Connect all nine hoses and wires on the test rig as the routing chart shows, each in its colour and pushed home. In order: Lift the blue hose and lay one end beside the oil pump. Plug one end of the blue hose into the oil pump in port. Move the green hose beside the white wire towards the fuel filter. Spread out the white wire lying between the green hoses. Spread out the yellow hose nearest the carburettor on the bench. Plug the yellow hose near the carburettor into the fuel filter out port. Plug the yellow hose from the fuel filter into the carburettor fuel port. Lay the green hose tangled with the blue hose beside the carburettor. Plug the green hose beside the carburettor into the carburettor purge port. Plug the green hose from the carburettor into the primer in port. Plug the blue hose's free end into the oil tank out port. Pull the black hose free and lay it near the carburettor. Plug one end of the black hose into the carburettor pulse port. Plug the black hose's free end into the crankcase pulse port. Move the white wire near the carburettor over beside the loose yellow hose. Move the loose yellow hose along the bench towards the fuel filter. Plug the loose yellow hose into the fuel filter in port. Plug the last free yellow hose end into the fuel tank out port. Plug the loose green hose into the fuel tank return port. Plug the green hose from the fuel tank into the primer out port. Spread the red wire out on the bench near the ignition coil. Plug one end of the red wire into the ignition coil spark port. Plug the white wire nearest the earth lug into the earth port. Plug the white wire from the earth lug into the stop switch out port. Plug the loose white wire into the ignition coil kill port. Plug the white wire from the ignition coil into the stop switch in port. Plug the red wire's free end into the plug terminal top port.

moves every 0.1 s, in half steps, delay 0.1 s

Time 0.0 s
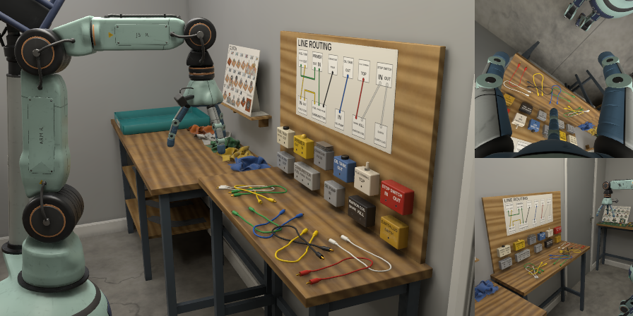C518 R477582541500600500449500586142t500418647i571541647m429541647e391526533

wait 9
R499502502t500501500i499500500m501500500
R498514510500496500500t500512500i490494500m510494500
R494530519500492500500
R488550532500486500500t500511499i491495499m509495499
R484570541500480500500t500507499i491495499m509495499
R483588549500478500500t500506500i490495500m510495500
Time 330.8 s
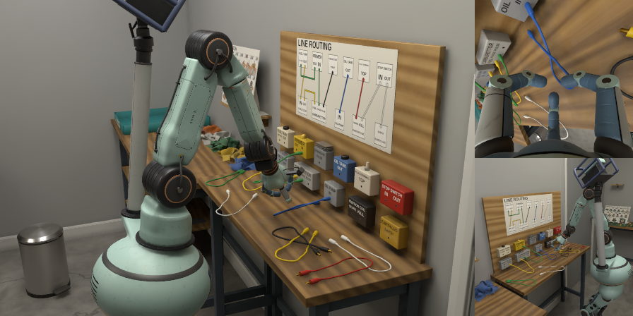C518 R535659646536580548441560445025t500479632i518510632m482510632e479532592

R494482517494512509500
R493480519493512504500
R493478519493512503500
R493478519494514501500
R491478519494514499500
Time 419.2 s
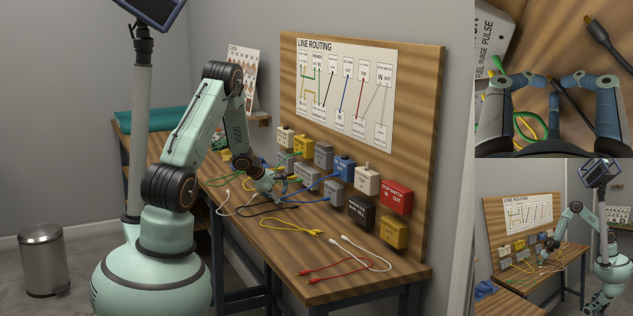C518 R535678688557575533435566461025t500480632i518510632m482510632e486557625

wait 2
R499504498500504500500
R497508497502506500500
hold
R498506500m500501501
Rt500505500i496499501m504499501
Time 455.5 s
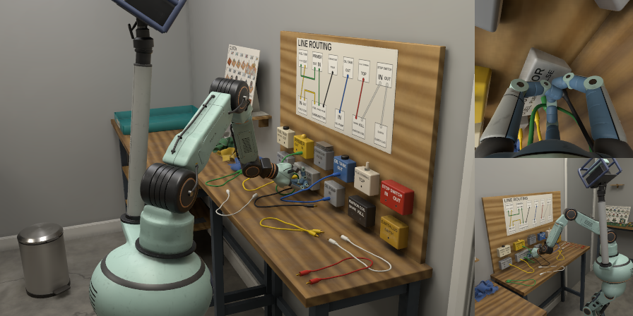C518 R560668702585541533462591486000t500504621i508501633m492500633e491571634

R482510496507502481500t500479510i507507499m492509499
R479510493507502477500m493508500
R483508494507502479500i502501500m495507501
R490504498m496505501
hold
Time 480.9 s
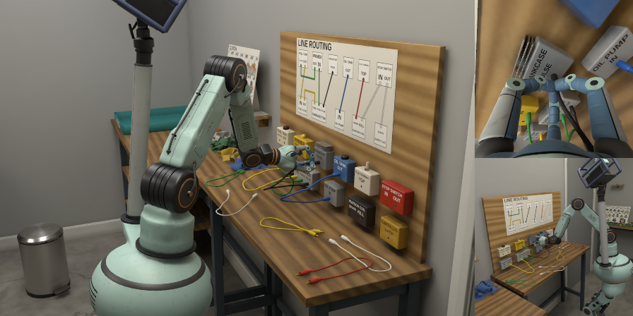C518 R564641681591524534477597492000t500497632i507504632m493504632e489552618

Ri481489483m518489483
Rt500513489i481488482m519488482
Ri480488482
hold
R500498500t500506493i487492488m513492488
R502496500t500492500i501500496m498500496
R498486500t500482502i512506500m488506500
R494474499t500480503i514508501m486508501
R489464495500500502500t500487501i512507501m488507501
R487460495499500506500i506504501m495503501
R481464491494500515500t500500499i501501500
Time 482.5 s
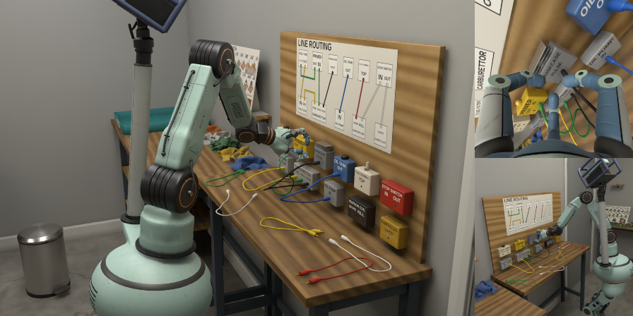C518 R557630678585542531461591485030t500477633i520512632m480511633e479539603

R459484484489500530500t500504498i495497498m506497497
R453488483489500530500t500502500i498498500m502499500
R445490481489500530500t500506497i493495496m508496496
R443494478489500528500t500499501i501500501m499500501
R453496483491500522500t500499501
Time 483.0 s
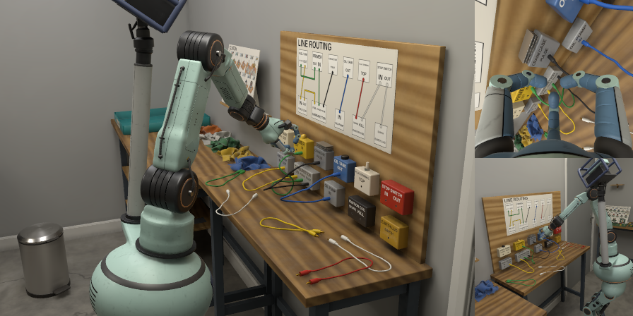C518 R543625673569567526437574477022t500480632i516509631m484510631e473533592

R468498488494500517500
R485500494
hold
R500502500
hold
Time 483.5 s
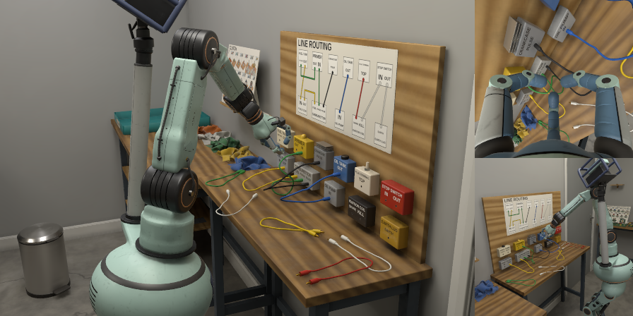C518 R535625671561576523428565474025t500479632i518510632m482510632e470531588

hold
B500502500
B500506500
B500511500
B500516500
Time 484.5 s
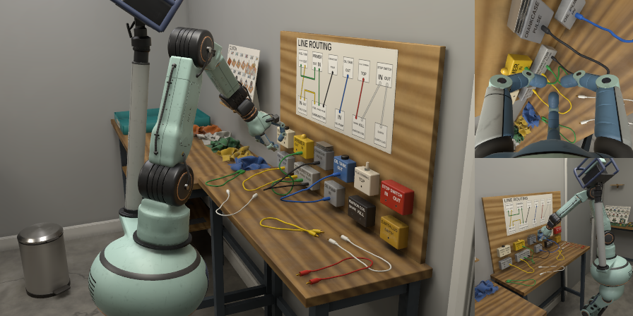C518 R530625684560576523428565474025t500479632i518510632m482510632e466531600

B501534501
B500536500
B500537500
B501538500
B501537500
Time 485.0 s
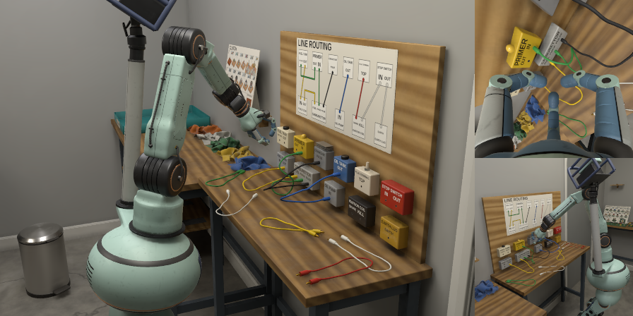C518 R524625703560576523428565474025t500479632i518510632m482510632e460531618

B501536500
B500534501
B500532501
B500530500
B501527500
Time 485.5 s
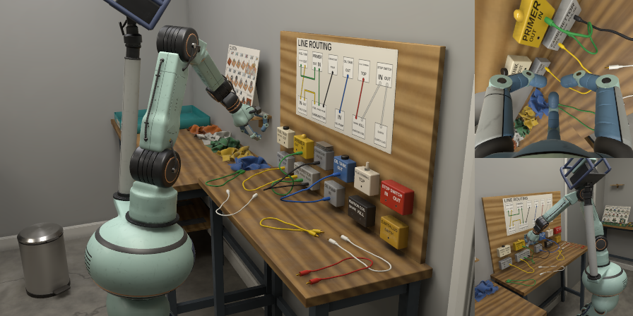C518 R518625719560576523428565474025t500479632i518510632m482510632e453531636

B501523500
B500519500
B500515500
B500511500
B500507500
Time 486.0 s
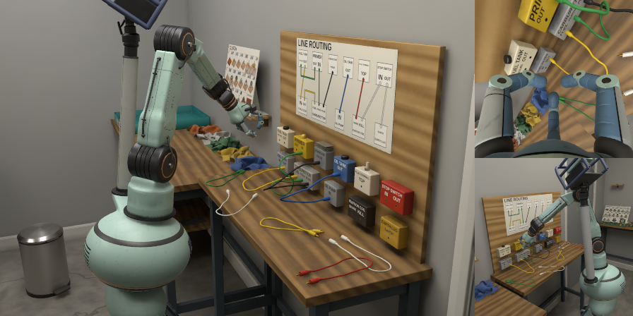C518 R514625731560576523428565474025t500479632i518510632m482510632e449531647

hold
hold
hold
hold
hold
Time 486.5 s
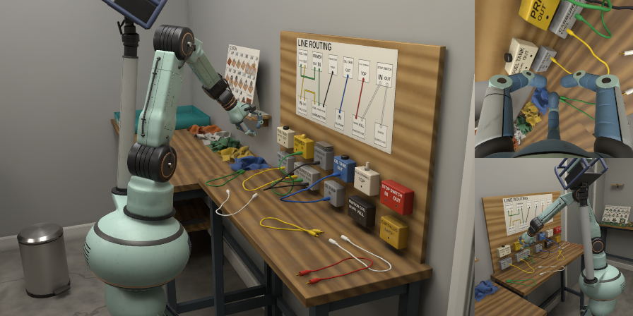C518 R513625732560576523428565474025t500479632i518510632m482510632e449531649

R497500497509512506500t500496500i503502500m497502500
R492500490518526512500
R487502485528544519500
R482506481539558526500
R478508478546570532500
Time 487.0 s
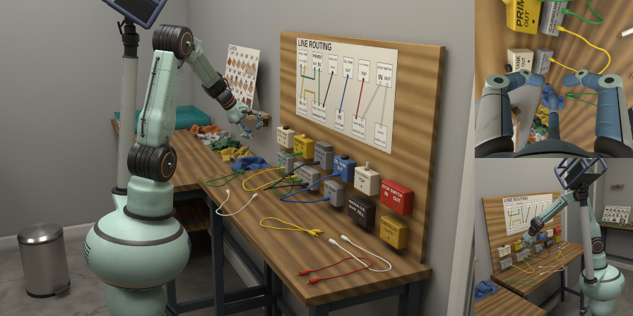C518 R512625730558578522420560496031t500476633i520512632m480511632e448530648

R475508475547578534500
R476510474545584536500
R478512472545586536500
R479512474543586535500
R477512474539586534500
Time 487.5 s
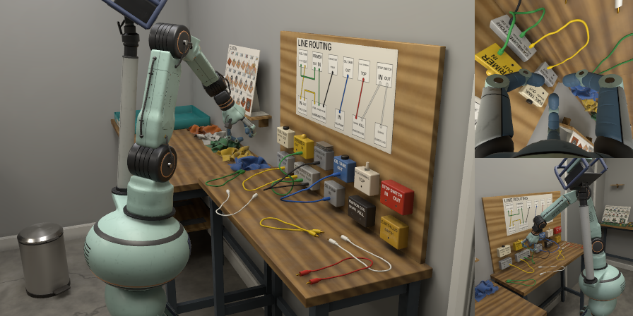C518 R504628723546587519440515579032t500475632i521512632m479512632e446529643

R475512475537588534500
R475512475537590536500
R477512474533592535500
R477512474531592534500
R476514474529594534500
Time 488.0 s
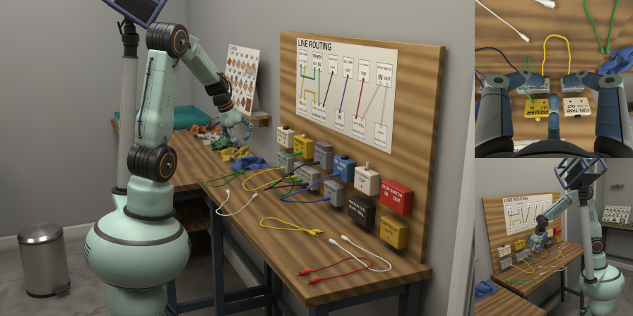C518 R498632715532593516523476594032t500475632i521512632m479512632e445528639

R476518474525596535500
R477542474514596536500
R479568476506594536500
R482594481496580534500
R485602484487560530500
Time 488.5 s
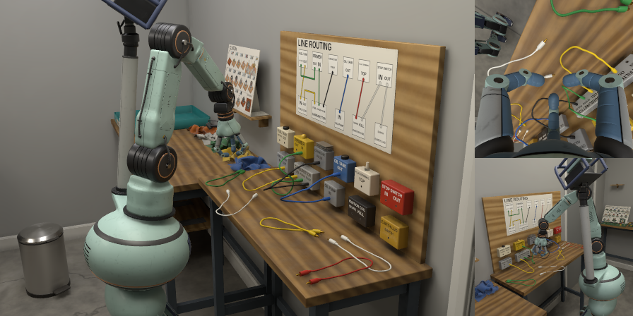C518 R491641709515598512589481542032t500475632i521512632m479512632e447529641

R490580489487538521500
R495552495491522512500
R499524496
hold
R500500500500500500500
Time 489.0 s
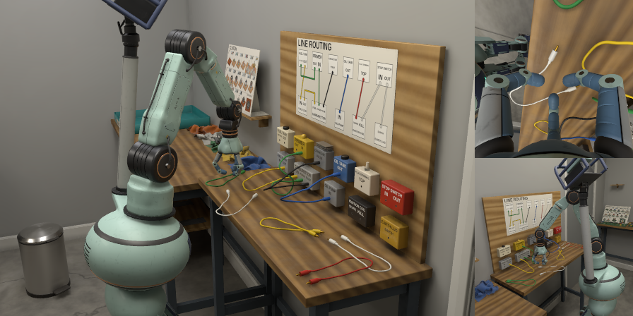C518 R489660706500600500599500510032t500475632i521512632m479512632e457535654

hold
hold
hold
R499510504500498500500
R496526507
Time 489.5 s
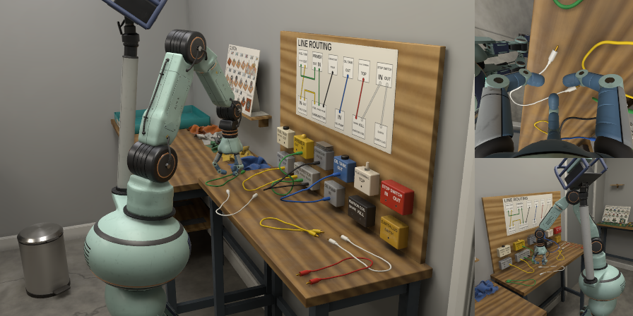C518 R489660706500600500599500510032t500475632i521512632m479512632e457535654

R495544511500496500500
R494554515500496500500
R492558515500496500500
R495554511500496500500
R497544505
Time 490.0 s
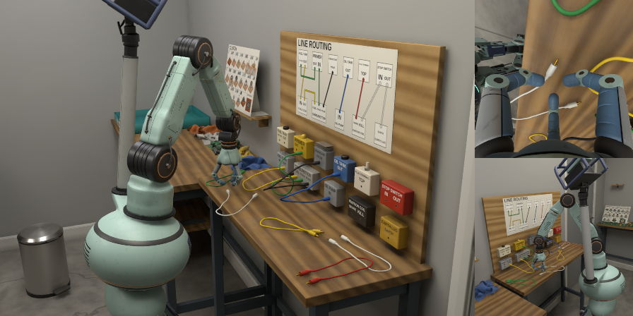C518 R487673709500600499599500514032t500475632i521512632m479512632e462540663

R498534501
R500526500
R500520500
R500512500
hold
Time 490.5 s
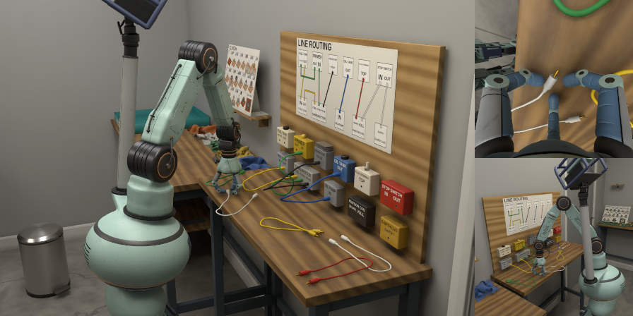C518 R487681710500600500599500514032t500475632i521512632m479512632e465544669

hold
Rt500507500i495497500m505497500
Rt500502500i499499500m501499500
Rt500504498i496497498m505498498
Rt500504500i496498500m504498500
Rt500509501
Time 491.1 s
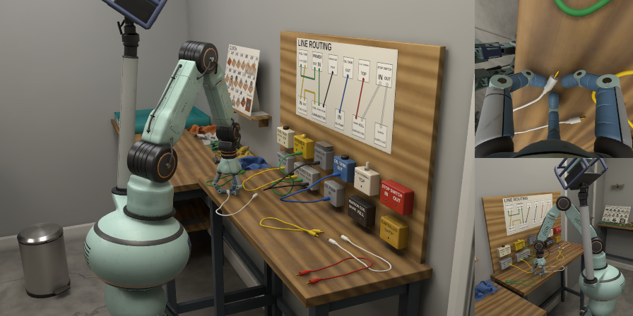C518 R487681710500600500599500514026t500479632i518510632m482510632e465545669

Rt500503501m503498501
Rt500498500m504498500
Rt500499499i500499500m502499500
Rt500504498i496497497m504498497
Rt500508496i491495494m507496494
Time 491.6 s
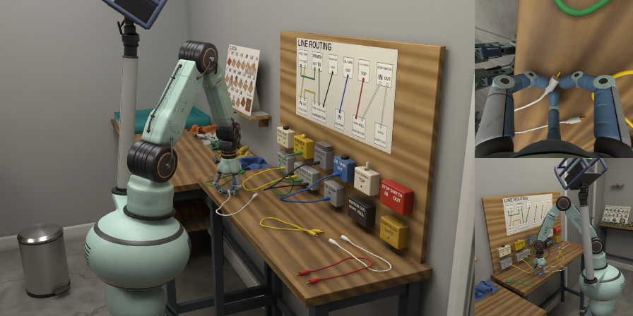C518 R487681710500600500599500514017t500482632i515509632m487508632e465545669

Rt500510495i489494492m509494492
Rt500506497i495496497m505495496
Ri499496498
Ri500495499
hold
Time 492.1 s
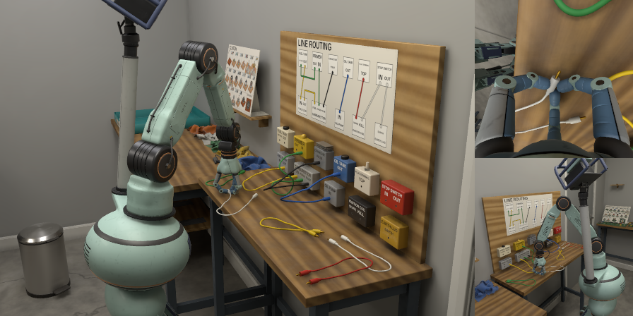C518 R487681710500600500599500514011t500485632i509509630m489508631e465545669

R500498500
R502488500500502500500
R502476499i501495499
R503466495500504500500
R504458491500508500500
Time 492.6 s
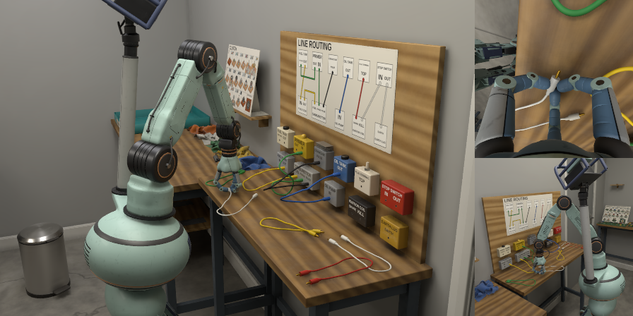C518 R487678710500600500599500513011t500485632i509508630m489508631e464543667

R508446483500518500500
R511436478500526500500
R515432471502530500500i502496500m503494496
R518430467502532500500t500506496i501495499m504493495
R519428463504530499500t500507495i499494498m505492494
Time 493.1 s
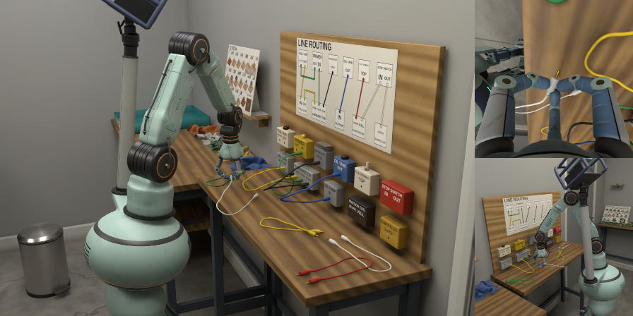C518 R490663705500600501600500495011t500485632i510508630m489508631e458536655

R517426463506528499500t500508495i497493497
R515424463509526498500
R513424462509524498500i498494498m506492494
R514426460509522498500t500507495
R518426459509522496500
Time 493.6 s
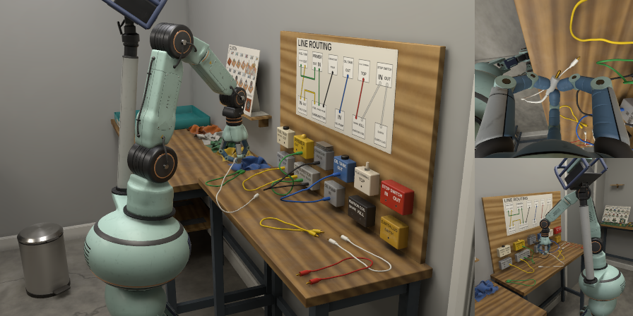C518 R494644696502600507596500471011t500485631i510508631m489508631e447528637

R518426461507522496500
R516426461507524496500
R516426461508524494500
R516426459508522494500
R517424457510522494500
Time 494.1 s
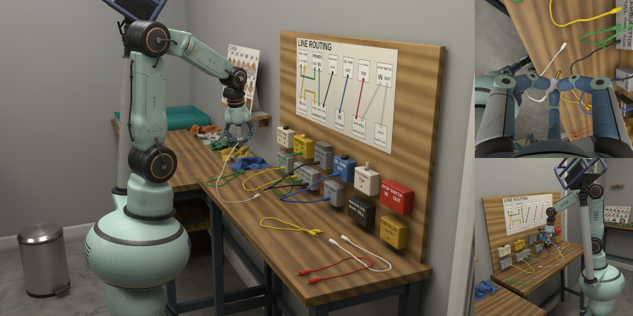C518 R499622684509598516586500450011t500485631i510508631m489507631e432526623

R515426456510524494500
R515428456508524492500i499494498m506492493
R517428457508524492500
R517428455509524490500
R516430452509524490500
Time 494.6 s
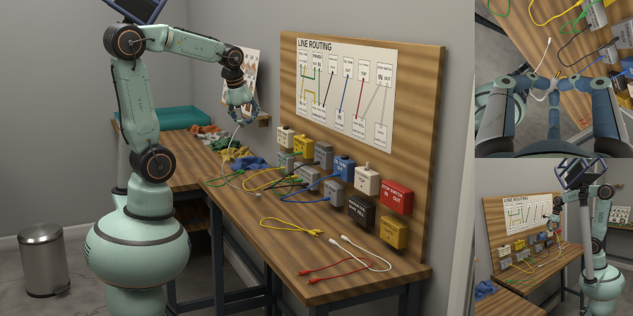C518 R503604673519596522575500434011t500485631i510508631m489507631e416527617

R514432452509524490500
R516432452509522488500i500493498
R518432453508522485500
R520430453508524485500
R518428453507524487500
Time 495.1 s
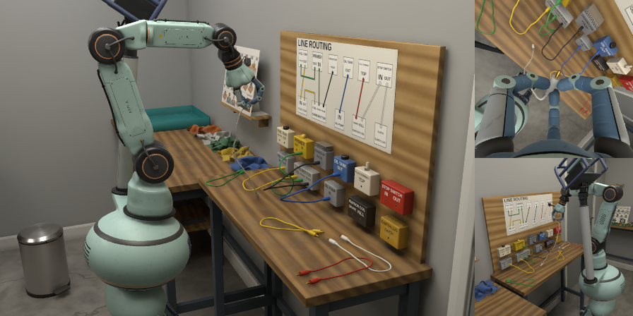C518 R508582659536590525557500418011t500485631i510508631m489507631e403530619

R516430452505524487500
R516438459505522487500i502494499m505493494
R515446464505518489500i501494498m506492493
R510460476502514492500t500507496i503495500m504493495
R506472483501510494500t500506497i503496500m503494496
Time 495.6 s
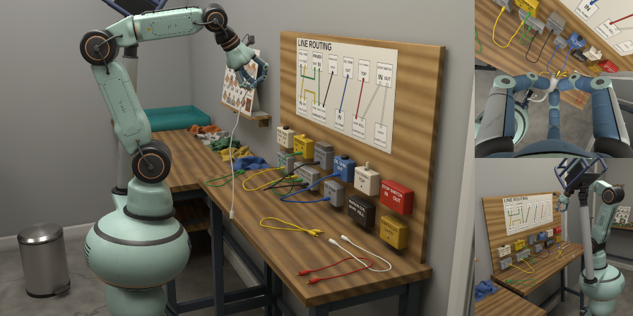C518 R513564647551584522539500408011t500485631i511508631m489507631e397531627

hold
R500496498i502496500
Rt500507496
hold
hold
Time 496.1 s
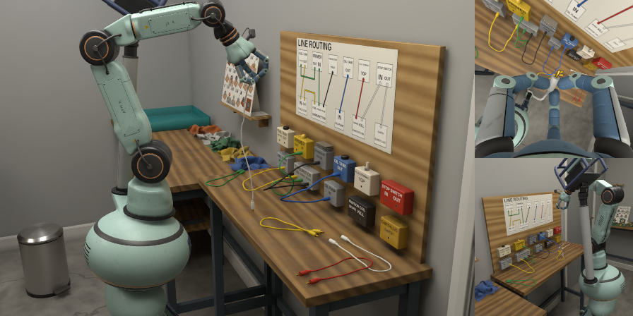C518 R514560645554582520535500406012t500485631i512507631m489507631e396532628

hold
hold
R508498485
R513496470
R520496453
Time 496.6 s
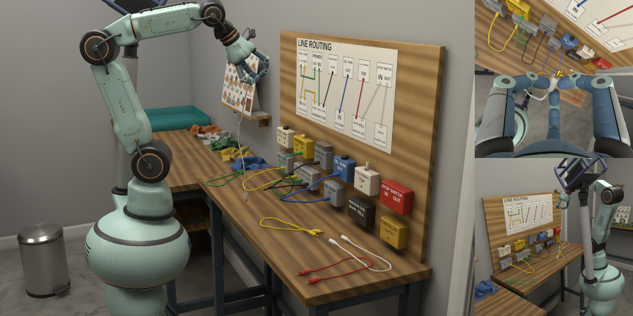C518 R514560644554582520535500406012t500485631i513507632m489507631e397532630

R523494440
R529492429
R532494426
R529496433
R516498461t500508495i499496498
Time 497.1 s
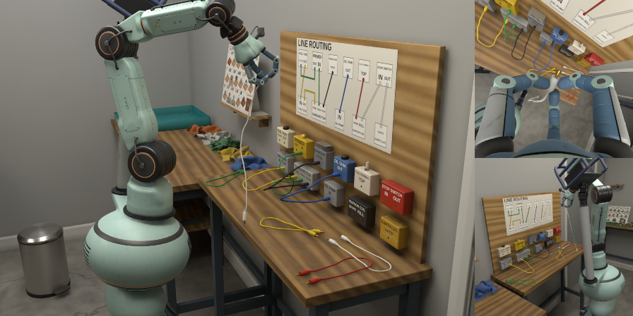C518 R521559628554582520535500406012t500485631i513507632m489507631e408530642

Rt500507496i500497499m503494496
hold
R500500502
hold
hold
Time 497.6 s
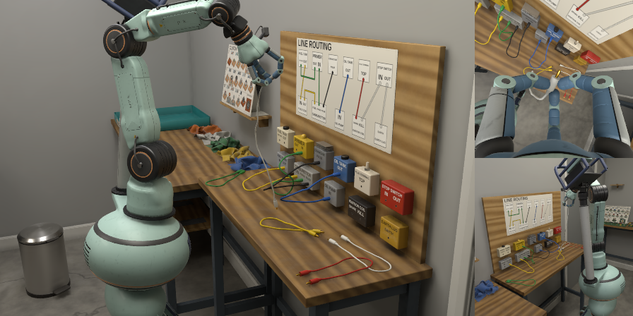C518 R523558623554582520535500406012t500485631i513508632m489507631e412529643

hold
hold
hold
hold
hold
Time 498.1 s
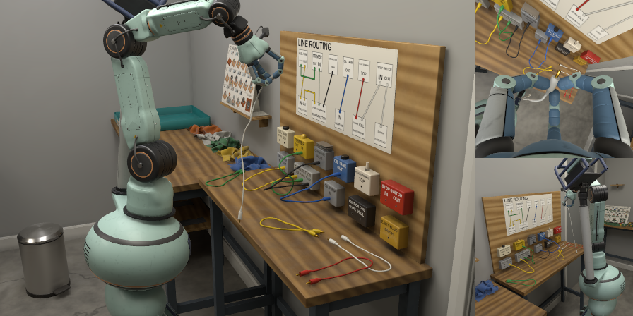C518 R523558623554582520535500406012t500485631i513508632m489507631e412529643

hold
hold
hold
hold
hold
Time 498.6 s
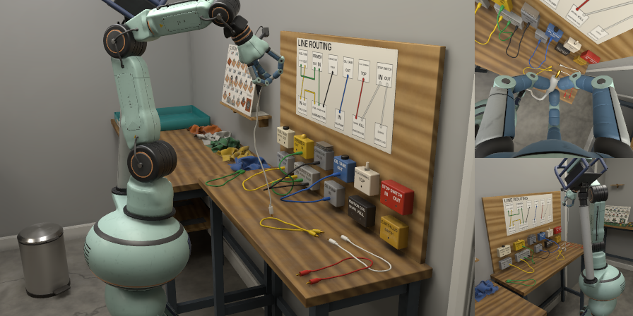C518 R523558623554582520535500406012t500485631i513508632m489507631e412529643

hold
hold
hold
hold
hold
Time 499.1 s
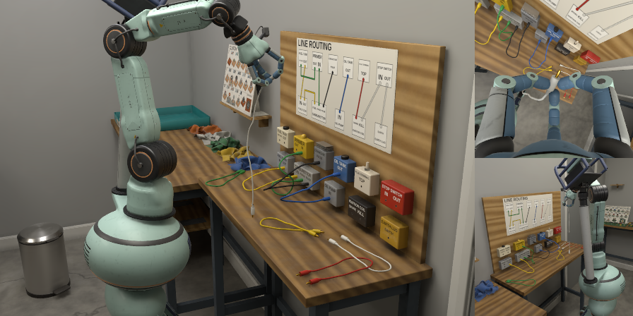C518 R523558623554582520535500406012t500485631i513508632m489507631e412529643

hold
hold
hold
hold
hold
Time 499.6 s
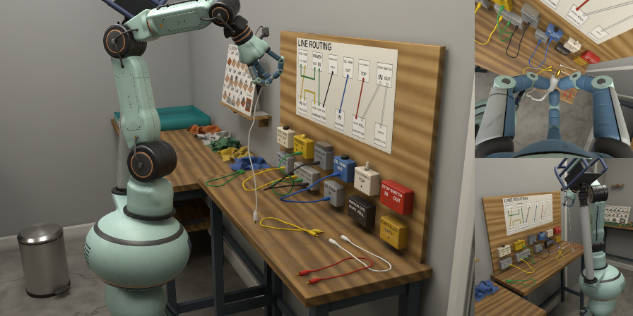C518 R523558623554582520535500406012t500485631i513508632m489507631e412529643

hold
hold
hold
hold
hold
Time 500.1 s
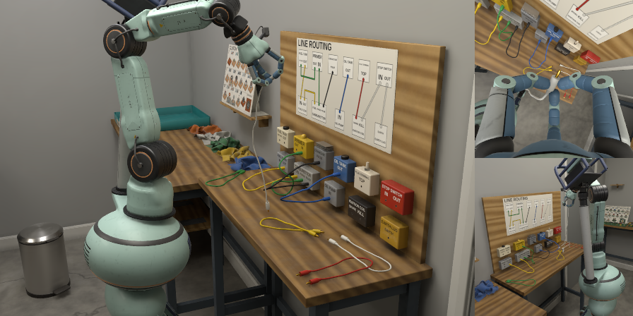C518 R523558623554582520535500406012t500485631i513508632m489507631e412529643

hold
hold
hold
hold
hold
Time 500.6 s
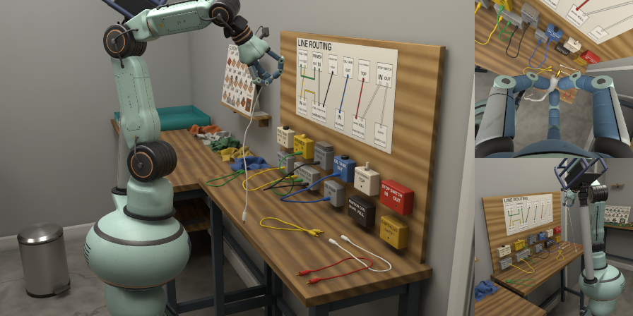C518 R523558623554582520535500406012t500485631i513508632m489507631e412529643

hold
hold
hold
hold
hold
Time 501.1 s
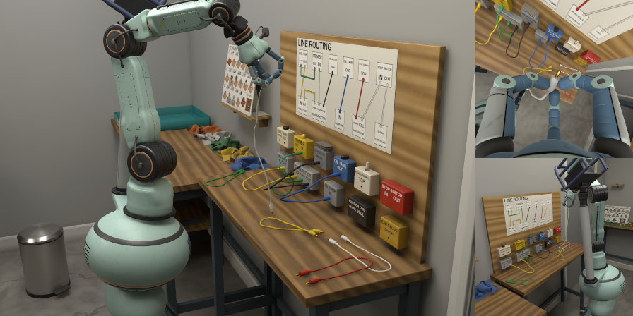C518 R523558623554582520535500406012t500485631i513508632m489507631e412529643

hold
hold
hold
hold
hold
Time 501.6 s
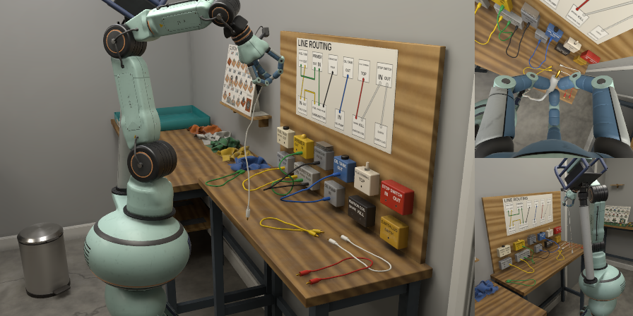C518 R523558623554582520535500406012t500485631i513508632m489507631e412529643

hold
hold
hold
hold
hold
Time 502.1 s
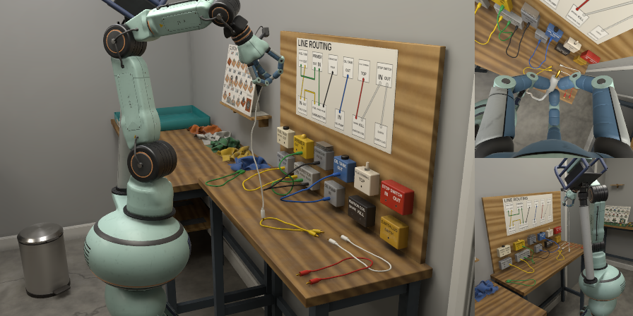C518 R523558623554582520535500406012t500485631i513508632m489507631e412529643

hold
hold
hold
hold
hold
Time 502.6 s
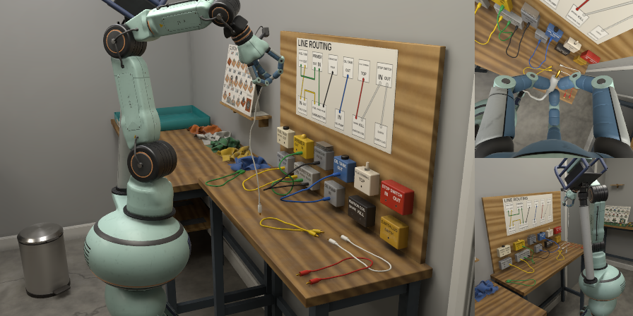C518 R523558623554582520535500406012t500485631i513508632m489507631e412529643

hold
hold
hold
Ri499497498
hold
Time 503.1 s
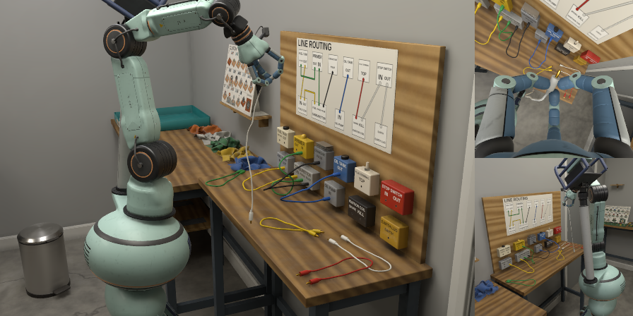C518 R523558623554582520535500406012t500485631i513508632m489507631e412529643

hold
hold
hold
hold
hold
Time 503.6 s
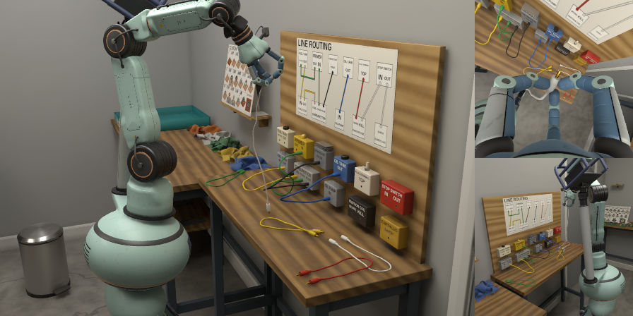C518 R523558623554582520535500406012t500485631i512508631m489507631e412529643

hold
hold
hold
hold
hold
